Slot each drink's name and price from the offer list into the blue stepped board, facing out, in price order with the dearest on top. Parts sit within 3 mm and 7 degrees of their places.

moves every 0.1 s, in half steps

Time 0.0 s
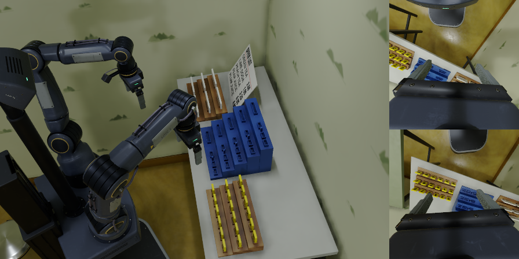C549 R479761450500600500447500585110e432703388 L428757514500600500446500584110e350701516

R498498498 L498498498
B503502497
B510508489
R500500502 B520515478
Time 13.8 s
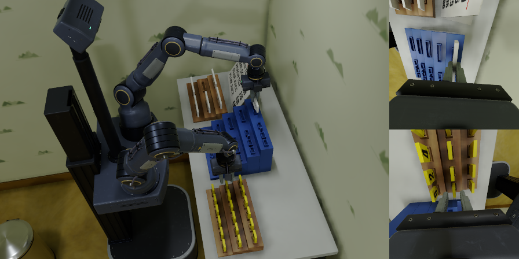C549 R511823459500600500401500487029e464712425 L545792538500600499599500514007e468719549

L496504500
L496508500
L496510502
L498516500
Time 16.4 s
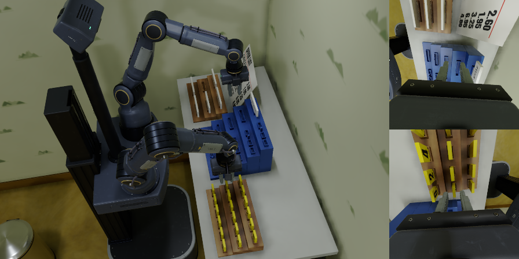C549 R511823459500600500401500487029e464712425 L523794551500600499599500514028e450707560

L421542550
L419544550
L417546550
L417548550
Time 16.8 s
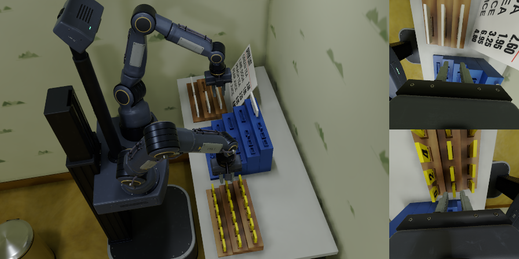C549 R511823459500600500401500487029e464712425 L506804561500600499599500514028e439703567

L419546548
L419546550
L423546547
L425552543
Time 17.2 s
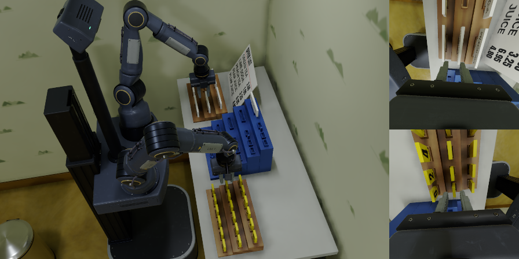C549 R511823459500600500401500487029e464712425 L489815572500600499599500514028e431702573

L439554533
L464552520
L485544508
L494528503
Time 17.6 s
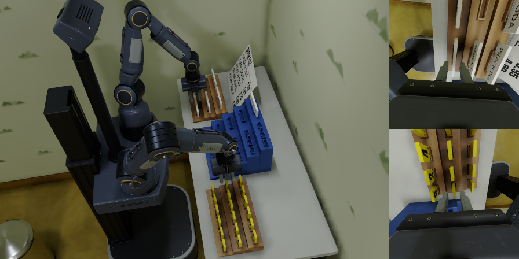C549 R511823460500600500401500487029e464712425 L480826577500600499599500514028e435704574

L498514500
hold
hold
hold
L498498500
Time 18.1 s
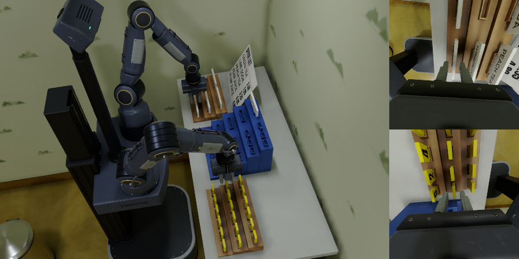C549 R511823459500600500401500487029e464712425 L480828577500600499599500514028e437704574

L498500500
L498514500
L500528498
L500530498
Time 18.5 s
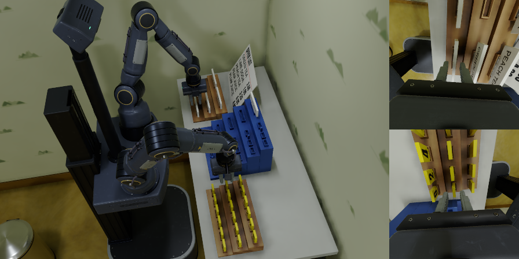C549 R511823459500600500401500487029e464712425 L481832577500600499599500514028e440705574

L498526500
L498520500
L498514500
L498508500
